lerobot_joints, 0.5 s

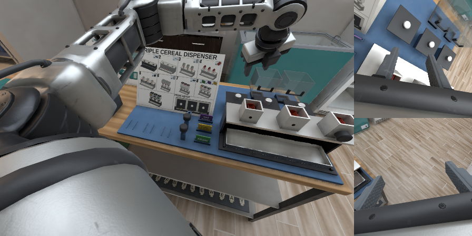R joints 124 76 -82 131 -114 101 -136, 414 -356 462, 77 -36 -53, -18 -92 36, 110. L joints 103 34 -93 88 70 -82 -71, 596 176 298, 53 13 -84, 71 -62 35, 50. Torso joints 487. Base. Head 45 46. Camera 97 57 512, 49 49 -72, 71 -71 0
{"right_j1.pos": 124.3, "right_j2.pos": 75.7, "right_j3.pos": -81.9, "right_j4.pos": 130.9, "right_j5.pos": -113.9, "right_j6.pos": 101.5, "right_j7.pos": -136.2, "right_grip.pos": 100, "left_j1.pos": 103.0, "left_j2.pos": 33.5, "left_j3.pos": -93.4, "left_j4.pos": 87.8, "left_j5.pos": 69.8, "left_j6.pos": -82.1, "left_j7.pos": -70.8, "left_grip.pos": 45, "t1.pos": 487.3, "forward.pos": 0.0, "left.pos": 0.0, "turn_left.pos": 0.0, "pan.pos": 45.0, "tilt.pos": 46.0}

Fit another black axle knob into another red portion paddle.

{"right_j1.pos": 124.3, "right_j2.pos": 75.7, "right_j3.pos": -81.9, "right_j4.pos": 131.0, "right_j5.pos": -113.9, "right_j6.pos": 101.5, "right_j7.pos": -136.2, "right_grip.pos": 100, "left_j1.pos": 98.8, "left_j2.pos": 45.2, "left_j3.pos": -93.5, "left_j4.pos": 103.3, "left_j5.pos": 71.4, "left_j6.pos": -90.7, "left_j7.pos": -37.6, "left_grip.pos": 45, "t1.pos": 487.5, "forward.pos": 0.0, "left.pos": 0.0, "turn_left.pos": 0.0, "pan.pos": 45.0, "tilt.pos": 46.0}
